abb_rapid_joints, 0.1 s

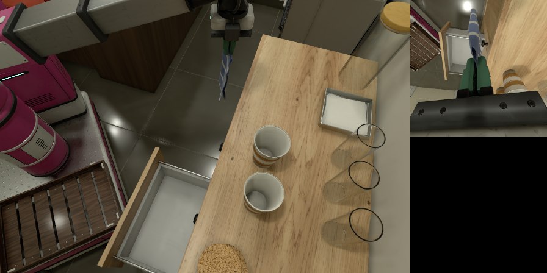R joints -65 107 167 194 0 -107 89, 309 781 996, 0 0 -100, 42 91 0, 3. Camera 744 506 1467, -42 20 -89, 43 90 0
MoveAbsJ [-64.6,106.8,167.4,194.2,0.0,-106.8,89.2], vmax, fine, tool0;
g_MoveTo 2.7;

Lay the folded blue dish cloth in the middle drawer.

MoveAbsJ [-63.3,106.6,150.1,176.6,0.0,-106.5,77.9], vmax, fine, tool0;
g_MoveTo 0.3;
